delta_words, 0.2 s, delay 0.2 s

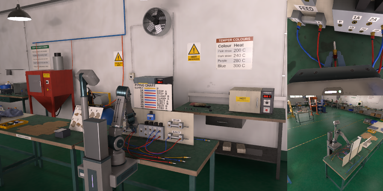R -111 687 2190, 14 87 48, 96 0 -28, 14. Base. Camera 1625, 0 16 99, 100 3 0

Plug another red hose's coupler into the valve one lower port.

R right 65 down 49 away 14 cw 10 close 14
